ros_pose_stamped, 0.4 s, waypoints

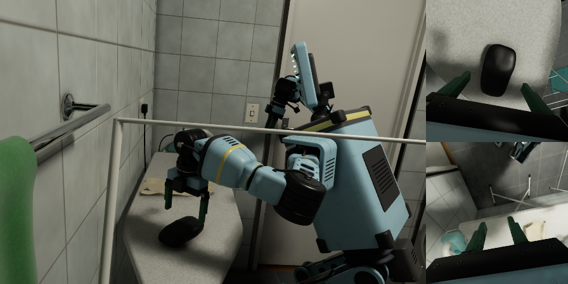R 367 -11 1097, 18 18 -97, -71 70 0, 46. L 237 612 956, 3 1 -100, -99 -15 -3, 110. Camera -317 1166 1374, 63 -74 -25, -74 -66 9
right_pose: {position: {x: 0.3667, y: -0.0115, z: 1.0967}, orientation: {x: -0.382, y: 0.915, z: 0.047, w: 0.119}}
right_gripper: {position: 0.0458}
left_pose: {position: {x: 0.2371, y: 0.6119, z: 0.9559}, orientation: {x: -0.760, y: 0.650, z: -0.008, w: 0.011}}
left_gripper: {position: 0.1100}

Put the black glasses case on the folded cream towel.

right_pose: {position: {x: 0.3667, y: -0.0117, z: 1.0969}, orientation: {x: -0.382, y: 0.915, z: 0.047, w: 0.119}}
left_pose: {position: {x: 0.2409, y: 0.6137, z: 0.8962}, orientation: {x: -0.754, y: 0.657, z: -0.009, w: 0.010}}
